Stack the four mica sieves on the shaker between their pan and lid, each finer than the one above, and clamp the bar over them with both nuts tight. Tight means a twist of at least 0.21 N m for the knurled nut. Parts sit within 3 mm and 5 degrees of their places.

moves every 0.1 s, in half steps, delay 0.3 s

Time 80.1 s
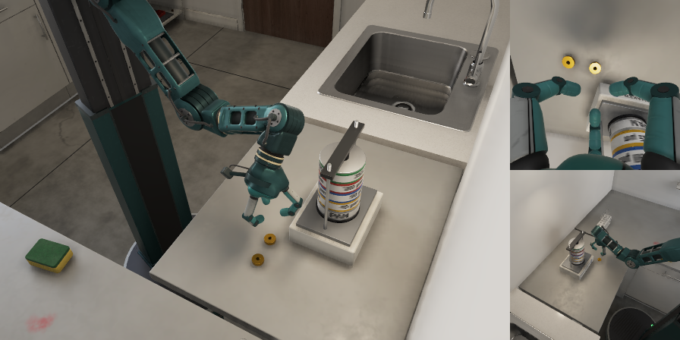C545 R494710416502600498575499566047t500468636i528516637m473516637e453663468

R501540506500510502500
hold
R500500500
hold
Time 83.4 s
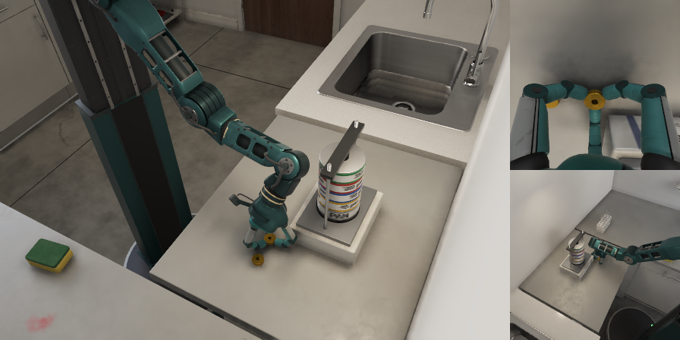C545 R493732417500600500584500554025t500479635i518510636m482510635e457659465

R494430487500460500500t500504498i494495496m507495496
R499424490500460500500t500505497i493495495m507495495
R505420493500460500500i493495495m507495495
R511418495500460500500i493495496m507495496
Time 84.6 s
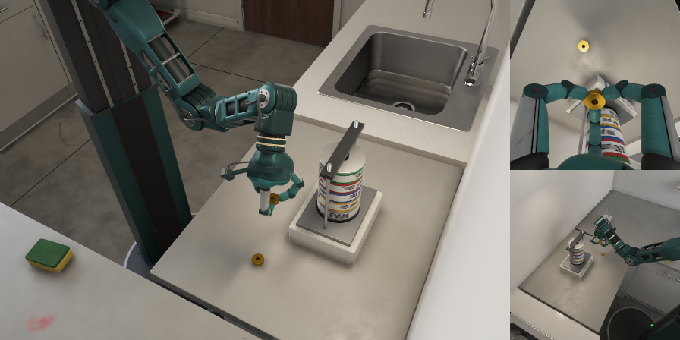C545 R498686413501600500522500598024t500479635i518510636m482510636e456660465

R544436502498460500500i493494496m507495496
R546444500500460500500i493494495m507495495
R549450499500460500500i493494495m507494495
R549460497500460500500i493494495m507494495
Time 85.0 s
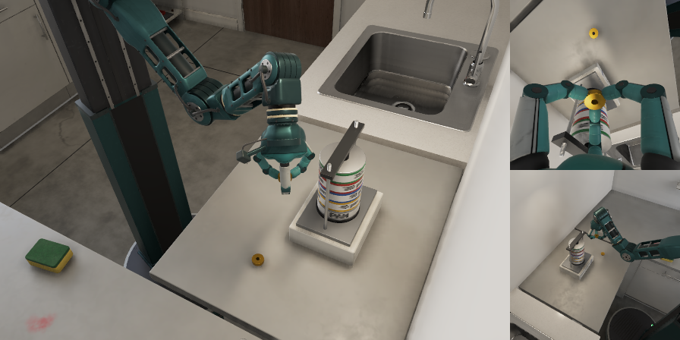C545 R506671414501600500493501600024t500479635i517510636m482510636e463652462

R549470497500460498500i493494496m507494496
R549480497500462498500i493494496m507494496
R545488494500462500500i493494496m507494496
R539496495500460500500i493494495m507494495
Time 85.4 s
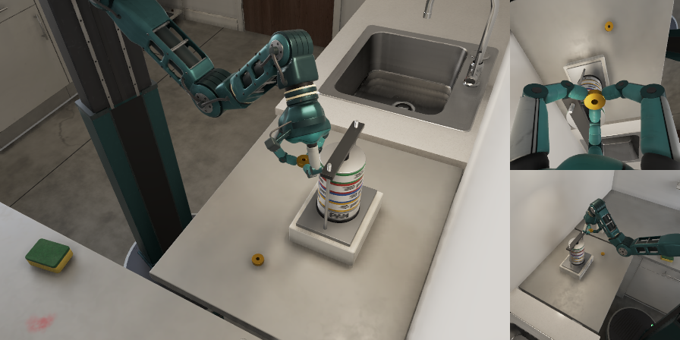C545 R515662413500600500468500595024t500479635i517510636m482510636e468646460

R531500496500464500500i493494495m507494495
R517502496500478498500t500505498i493494495m507494495
R506500499500492498500i493494495m506494495
Ri493494495m506494495
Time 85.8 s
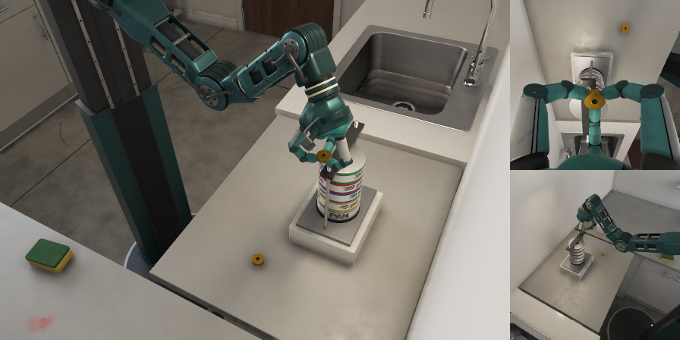C545 R525659412500600500442500582024t500479635i517510636m482510636e471640457

Ri493494495m506494495
Ri494494495m506494496
R498504500i494494495m506494496
R498506500i494494495m506494496
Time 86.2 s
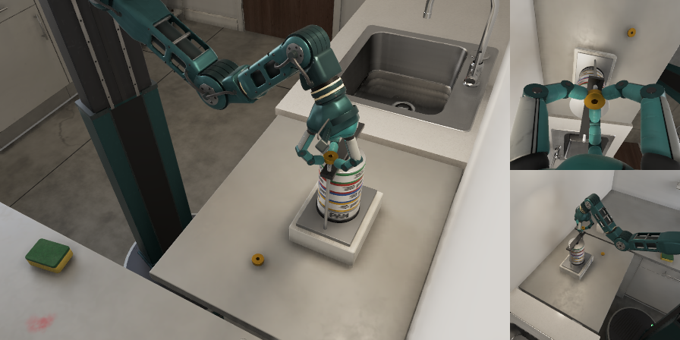C545 R527659412500600500434500576024t500479636i517510636m483510636e471639457

R498508500i494494495m506494495
R500510500i494494495m506494495
R500510500i494494495m506494495
R500510502t500505497i494494496m506494496
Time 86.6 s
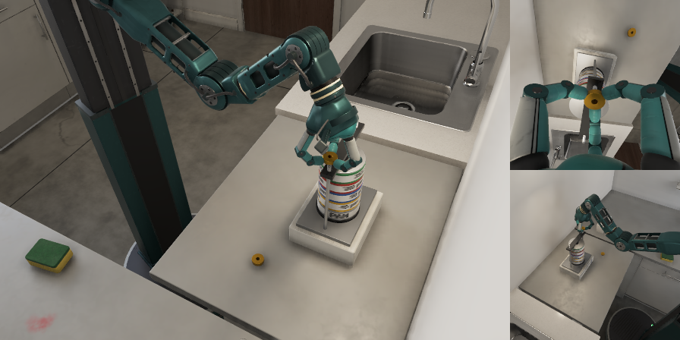C545 R527660412500600500435500576024t500479636i517510636m482510636e471640457

R498510502i494494496m506494496
R498510500i494494496m506494496
R500508498i494493496m506494496
R500508500i494493496m506494496
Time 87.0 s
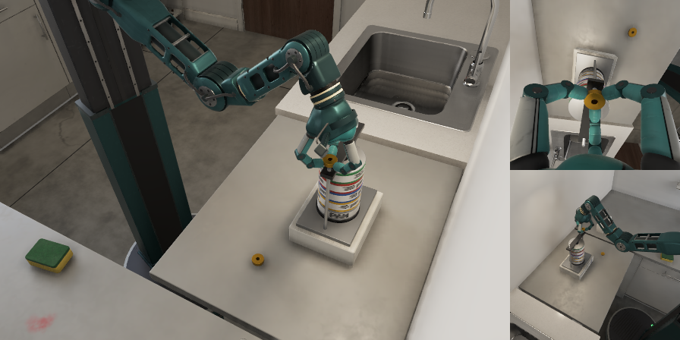C545 R527662412500600500435500576024t500479636i517510636m483510635e470641457

Ri494493496m506494496
R500502500i494493495m506494496
Ri494493495m506494496
Ri494493495m506494496
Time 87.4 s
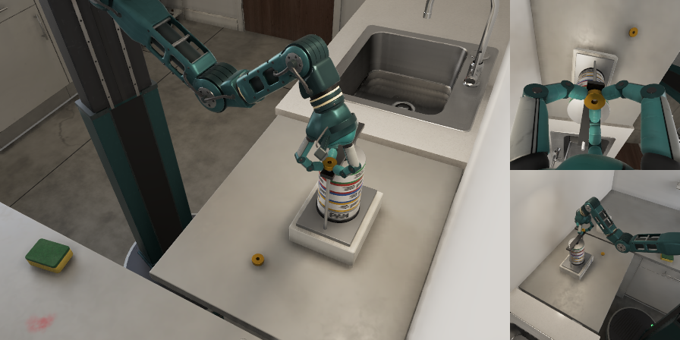C545 R527664412500600500435500576024t500479636i517510636m482510635e470642457

Rt500504497i495494496m505494496
R500502502t500503498i496495497m504495497
R500504502500506500500t500502499i497495498m503496498
R502502502500532500500i498496498m502496498
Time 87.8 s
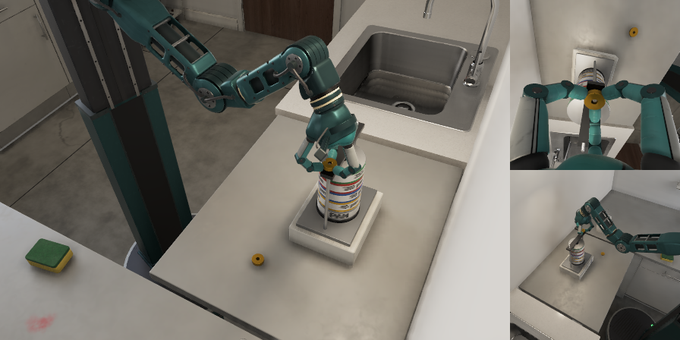C545 R527665412500600500435500576024t500479636i517510636m482510636e470642458

R500502502500562500500i498496498m502496498
R500502500500580500500i498496498m502496498
R500502500500578502500i498497499m502497499
R500500500500550502500t500501500i499499500m501499500
